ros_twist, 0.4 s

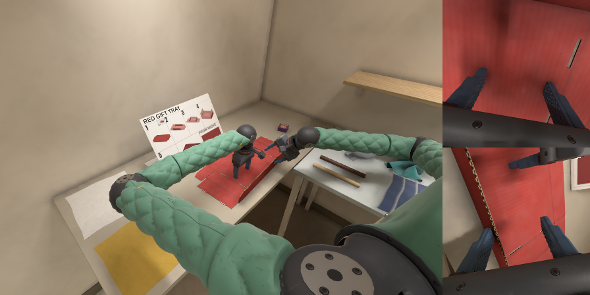R 683 -162 83, 57 28 -77, 69 34 63, 67. L 703 -14 15, 0 0 -100, -38 92 0, 80. Base. Camera 50 419 701, 73 -36 -58, -42 -91 3

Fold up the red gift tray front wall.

right_twist: {linear: {x: 0.029, y: 0.012, z: -0.006}, angular: {x: 0.00, y: 0.00, z: 0.00}}
right_gripper: {position: 0.066}
left_twist: {linear: {x: 0.000, y: 0.000, z: 0.000}, angular: {x: 0.00, y: 0.00, z: 0.00}}
left_gripper: {position: 0.080}
cmd_vel: {linear: {x: 0.000, y: 0.000}, angular: {z: 0.000}}
